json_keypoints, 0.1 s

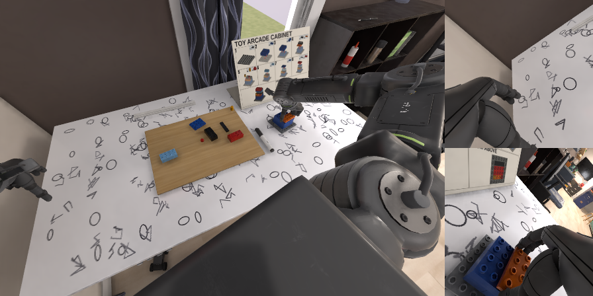R 405 -578 764, -2 -1 -100, 1 -100 1, 58, tips 12 5 104, 20 75 105, 5 76 105, -8 36 47, -18 35 43. L 490 241 903, 0 0 -100, -99 -17 0, 81, tips 12 8 104, 20 -86 105, 5 -87 105, -9 -34 55, -18 -33 50. Base. Head -33 55. Camera 113 -40 1282, 48 -32 -82, -55 -84 0
{"right": {"points": [407.6, -577.4, 884.1, 404.8, -539.2, 763.9, 405.5, -617.0, 764.3], "thumb": [11.6, 5.3, 104.2], "index": [19.9, 75.5, 105.3], "middle": [5.5, 75.9, 105.1], "ring": [-8.3, 35.9, 46.7], "little": [-18.3, 35.4, 43.0]}, "left": {"points": [490.2, 240.3, 1022.8, 440.4, 232.1, 902.9, 539.5, 249.4, 902.8], "thumb": [12.5, 7.7, 104.1], "index": [20.2, -86.2, 105.3], "middle": [5.1, -86.7, 105.5], "ring": [-8.6, -33.8, 55.3], "little": [-18.2, -33.2, 50.0]}, "base": [0.0, 0.0, 0.000], "head": [-0.580, 0.953]}

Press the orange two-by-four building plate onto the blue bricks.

{"right": {"points": [407.7, -577.3, 882.8, 404.8, -538.6, 762.7, 405.6, -617.1, 763.0], "thumb": [11.6, 4.2, 104.2], "index": [19.9, 76.5, 105.3], "middle": [5.5, 76.9, 105.1], "ring": [-8.5, 35.2, 47.1], "little": [-18.1, 35.4, 43.0]}, "left": {"points": [490.3, 240.1, 1022.8, 440.5, 231.9, 902.9, 539.6, 249.1, 902.8], "thumb": [12.5, 7.9, 104.5], "index": [20.1, -85.4, 105.5], "middle": [5.1, -87.0, 105.4], "ring": [-8.6, -34.0, 55.1], "little": [-18.1, -33.2, 50.1]}}
